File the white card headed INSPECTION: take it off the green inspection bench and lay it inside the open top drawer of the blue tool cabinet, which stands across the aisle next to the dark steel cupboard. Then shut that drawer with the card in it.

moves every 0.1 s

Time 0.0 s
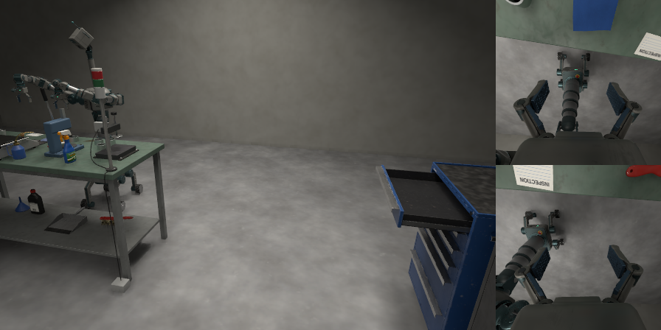C520 R000629986500600500401500512096e000592999 L102635944500600500401500512096e173614964

R501498501 L501499501
R503501498500504500500
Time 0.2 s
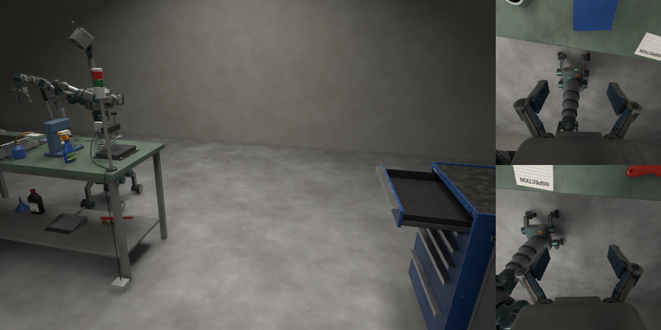C520 R000629986500600500401500512096e000592999 L102635944500600500401500512096e173614964

R507506494501509499500
R510510491502514498500 L502498501
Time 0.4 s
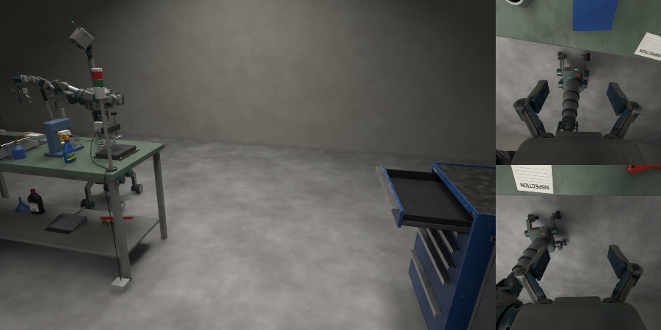C520 R000630984501600501402501519096e000591999 L102635944501600500401500512096e173614964

R512512488501517497500
R513513487501518497500
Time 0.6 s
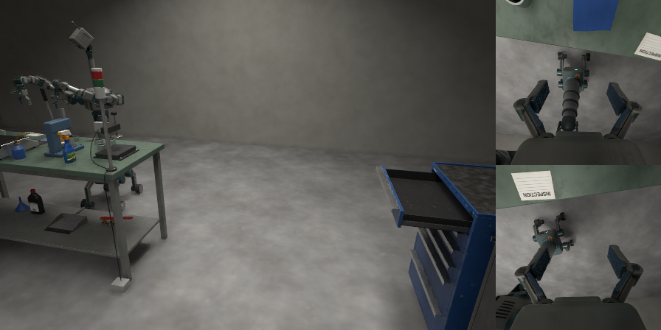C520 R000633981503600502405502531096e000590999 L102635944500600500401500512096e173614964

R513513488501518497500
R513513488501518497500
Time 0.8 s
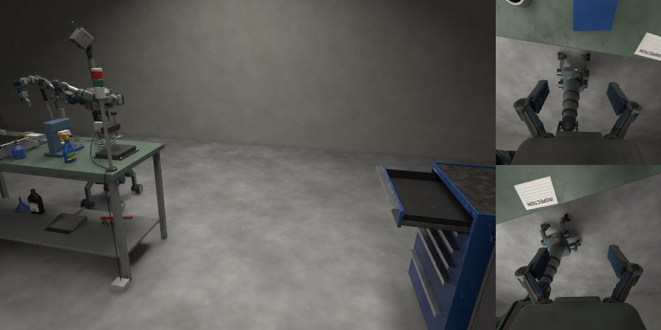C520 R004638978506600503412504547096e000588999 L102635944500600500401500512096e173614964

R513513488501518496500
R513513487501519496500
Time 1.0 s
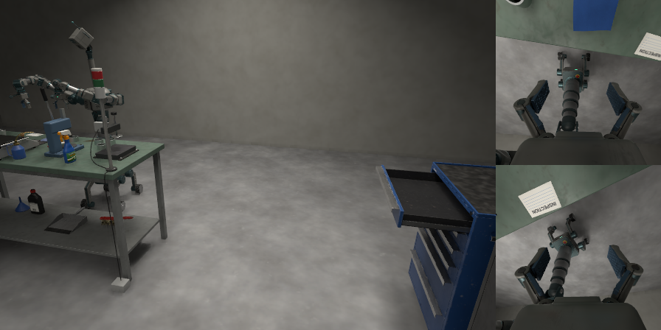C520 R006641975509600503419506559096e000587999 L102635944500600500401500512096e173614964

R512513487501519497500
R513513487502518497500
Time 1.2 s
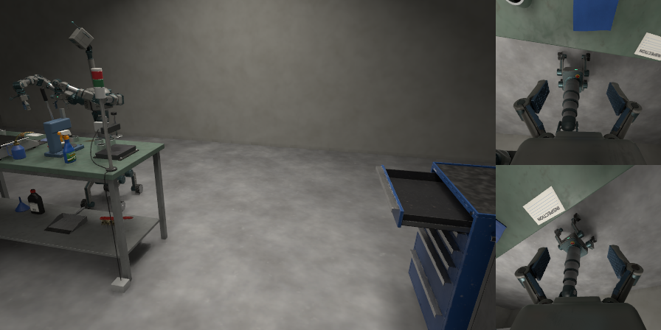C520 R009644972512599503429506570096e000586999 L102635944500600500401500512096e173614964

R513513487501518497500
R513514486501518497500
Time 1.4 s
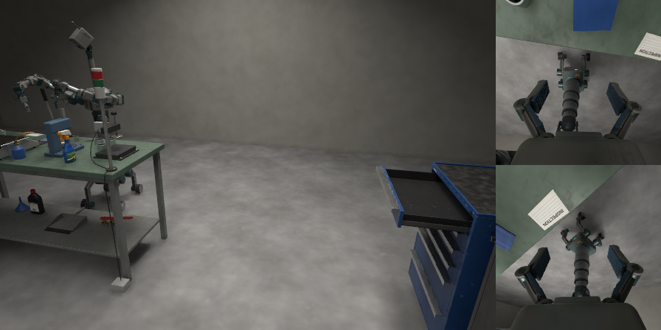C520 R011648968514599503439507579096e000585999 L102635944500600500401500512096e173614964

R513514487501518496500
R513514487501518497500
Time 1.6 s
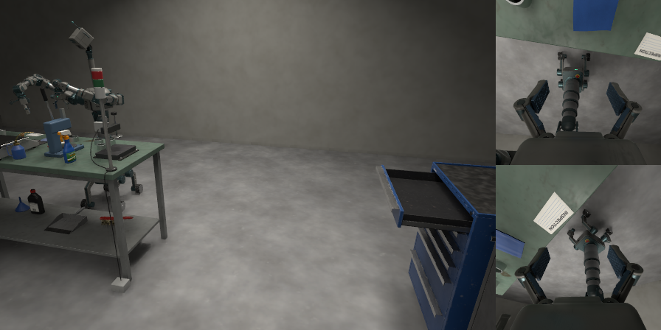C520 R014651965517598502451507587096e001585999 L102635944500600500401500512096e173614964

R512514487501518497500
R512514488501519497500
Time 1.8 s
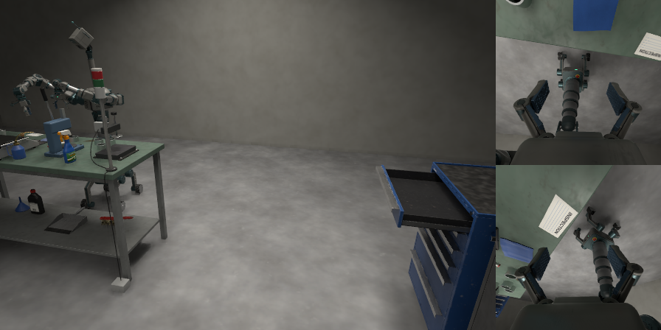C520 R016655962520598501464506593096e002585999 L102635944500600500401500512096e173614964

R512514488501519497500
R513514488501518497500
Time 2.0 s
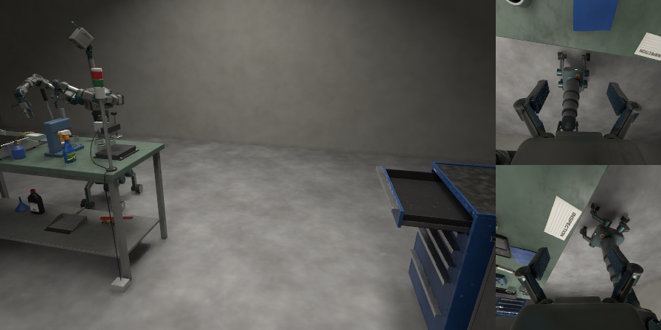C520 R019658959522598500478505597096e003585999 L102635944501600500401500512096e173614964

R513513487501518497500
R512514486501518497500e500509485
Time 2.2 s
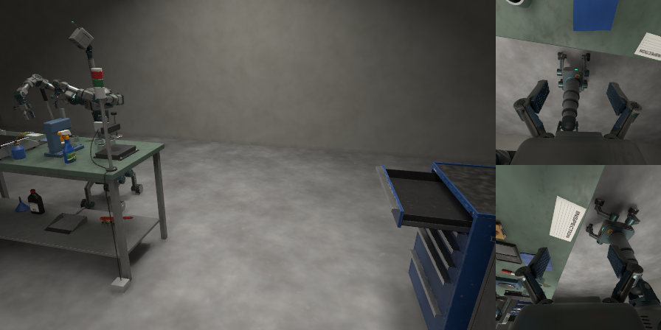C520 R022662956523597498491504600096e004585999 L102635944500600500401500512096e173614964

R513515486501519496500e499511485
R513520486501519496500e497515484
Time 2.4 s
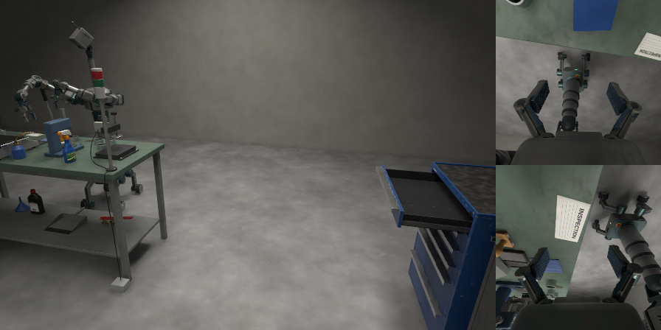C520 R024666953526596496506503600096e004587999 L102635944500600500401500512096e173614964

R515527484501518497500e498518480
R515532484501516498500e501517478
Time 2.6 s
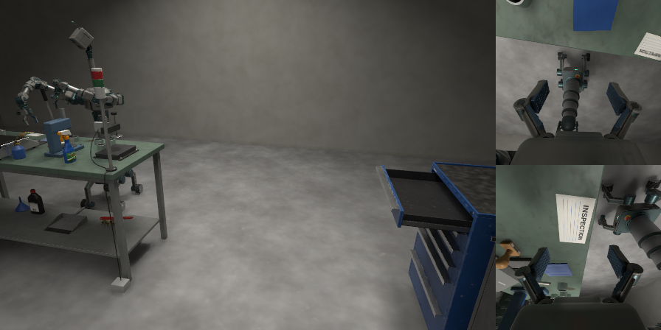C520 R027673949527596494519501598096e004590999 L102635944500600500401500512096e173614964

R513531486501514498500e501518479
R509521491500509498500e498517486
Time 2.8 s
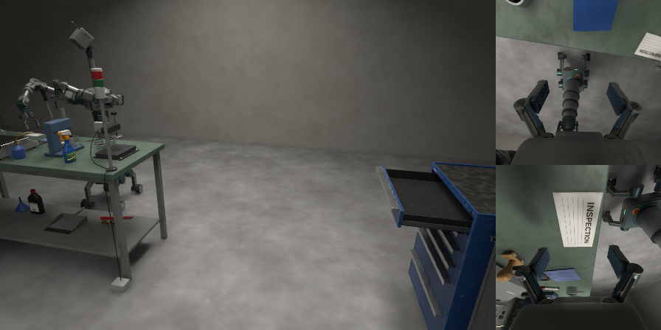C520 R030679946528596493528499596096e004593999 L102635944500600500401500512096e173614964

R504508497499504499500e497511494
hold
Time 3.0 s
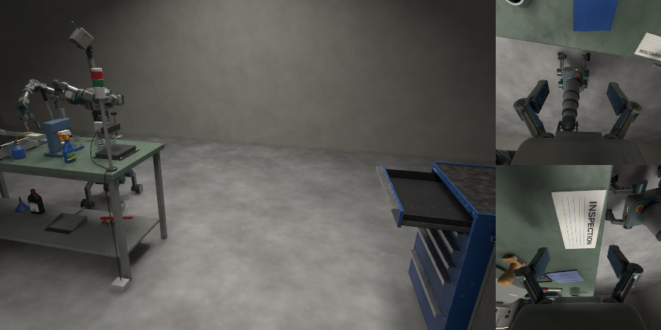C520 R030681945528596491530500595096e004595999 L102635944500600500401500512096e173614964

hold
hold
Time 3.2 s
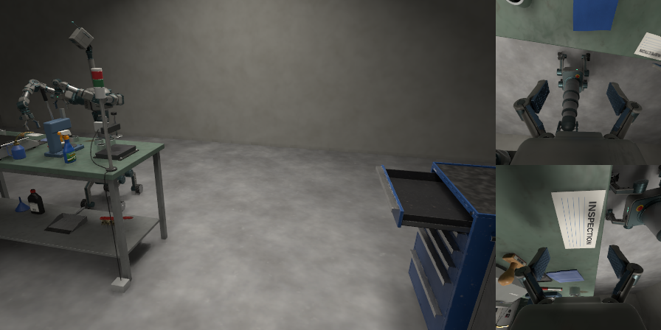C520 R030680945528596491530500595096e003595999 L102635944500600500401500512096e173614964

hold
hold
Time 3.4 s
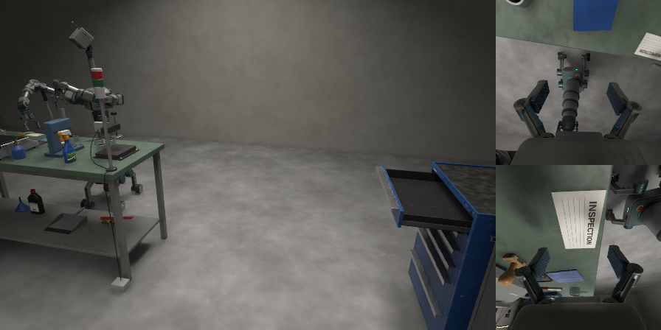C520 R030680945528596491530500595096e003595999 L102635944500600500401500512096e173614964

R502496502
hold
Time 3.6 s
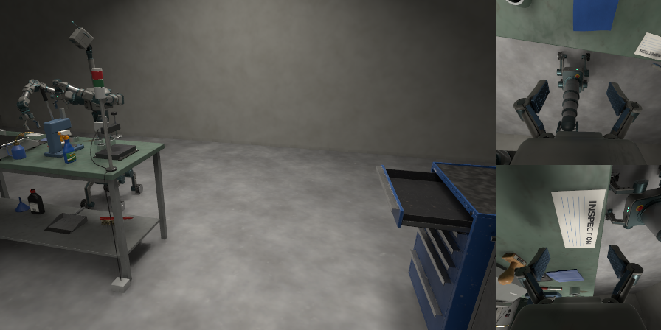C520 R030680945528596491530500595096e003595999 L102635944500600500401500512096e173614964

hold
hold
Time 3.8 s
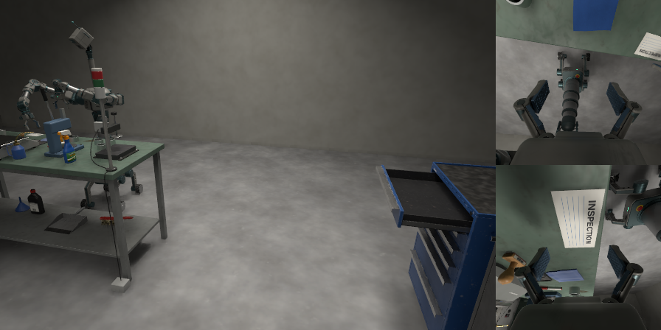C520 R030680946528596491530500595096e003595999 L102635944500600500401500512096e173614964

R501509503
R501520504
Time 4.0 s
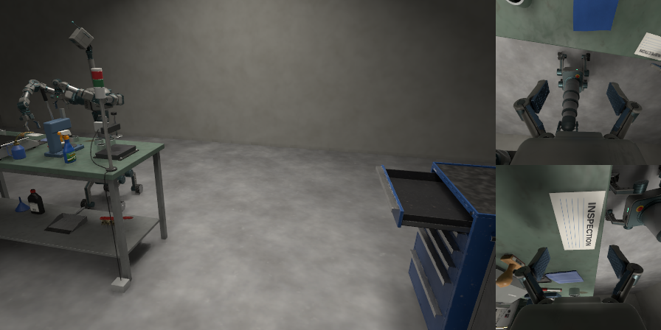C520 R030683946528596491530500595096e003596999 L102635944500600500401500512096e173614964

R501522503
R501517502
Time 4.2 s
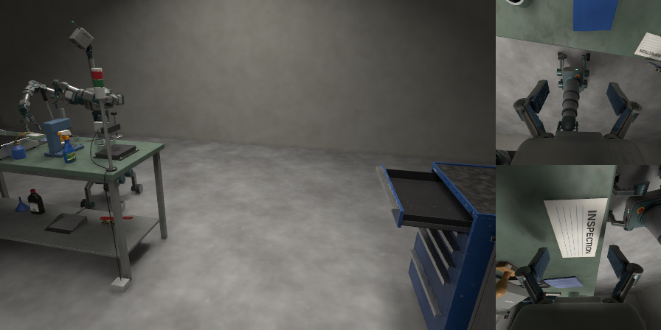C520 R030687946528596491530500595096e003598999 L102635944500600500401500512096e173614964

R501513501
R501510502
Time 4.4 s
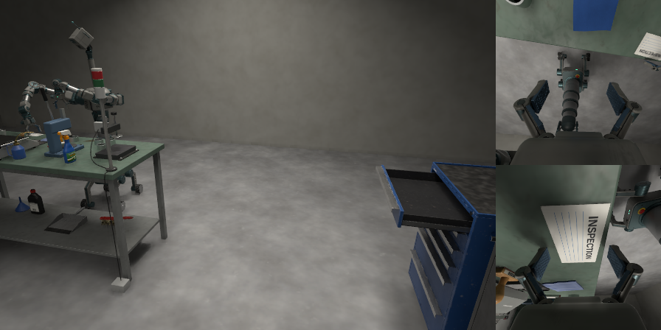C520 R030691946528596491530500595096e003599999 L102635944500600500401500512096e173614964

R501505501
hold
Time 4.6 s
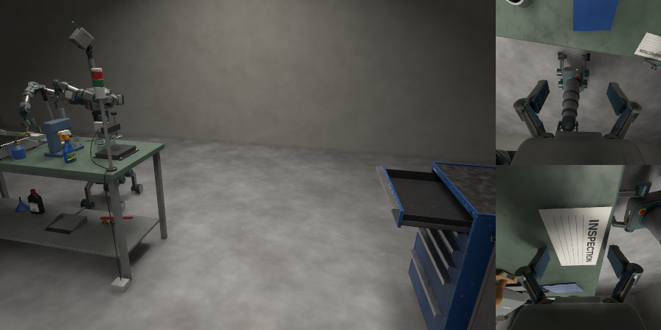C520 R030692946528596491530500595096e003600999 L102635944500600500401500512096e173614964

hold
R501497501500500500475
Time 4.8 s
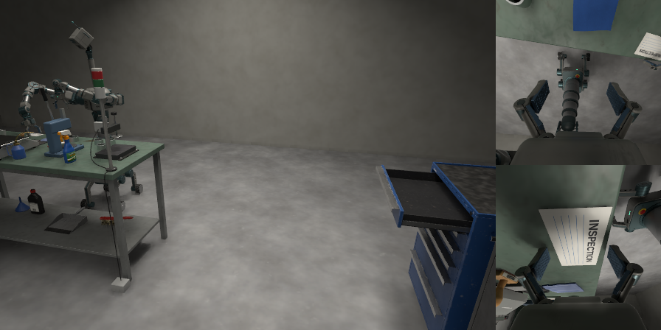C520 R030692946528596491530500595096e003600999 L102635944500600500401500512096e173614964

hold
hold
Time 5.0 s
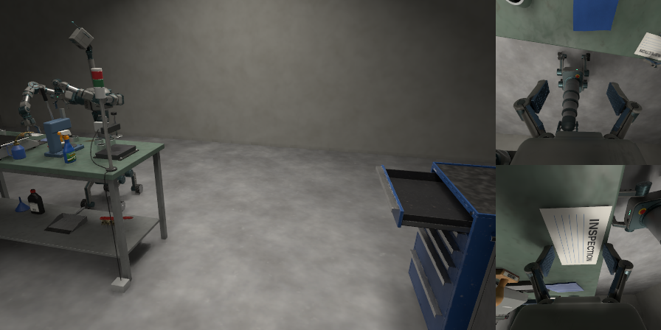C520 R030692947528596491530500595079e003600999 L102635944500600500401500512096e173614964

hold
hold
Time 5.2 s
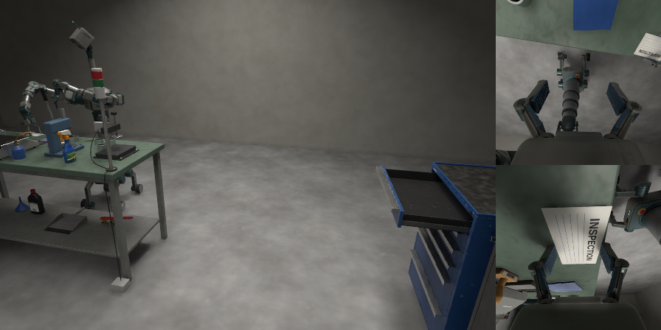C520 R030691947528596491530500595075e003600999 L102635945500600500401500512096e173614964

hold
hold
hold
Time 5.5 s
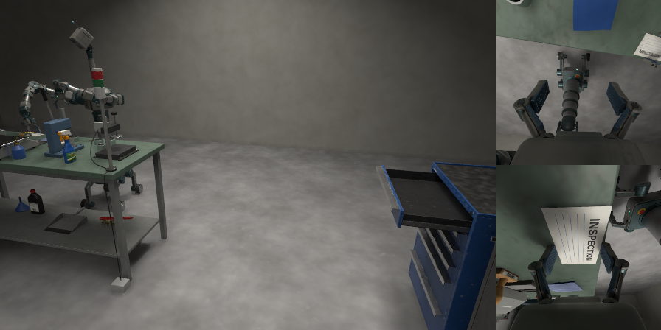C520 R030691947528596491530500595075e003600999 L102635945500600500401500512096e172614964

R501493498
R502483499
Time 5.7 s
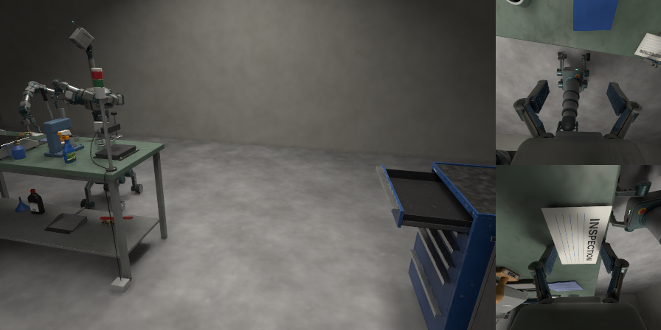C520 R030690946528595491530500595075e003599999 L102635944500600500401500512096e173614964

R502470500500498500500
R502461502 L502498503
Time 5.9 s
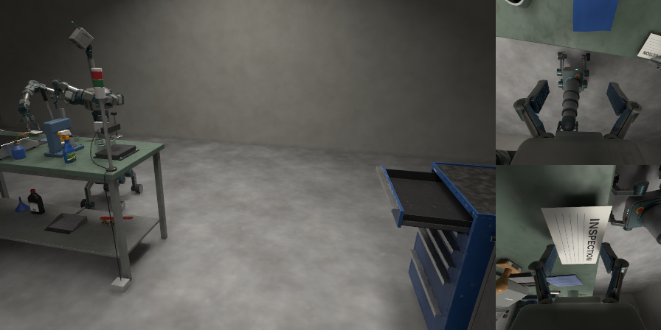C520 R030683946528595491528501596075e003597999 L102635944501600500401500512096e173614964

R502455502500498500500
R501454502501497500500
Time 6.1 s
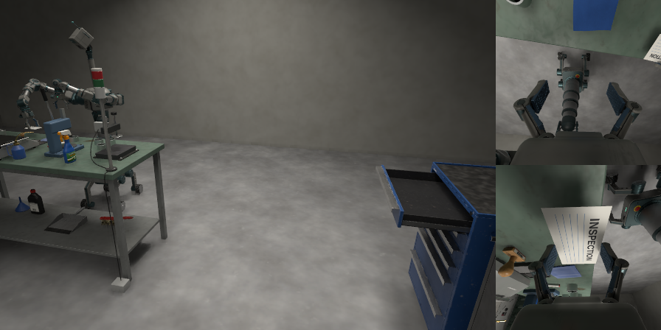C520 R031673947529595491527501596075e003594999 L102635945500600500401500512096e173614964

R501454502501494500500
R501456502500492500500
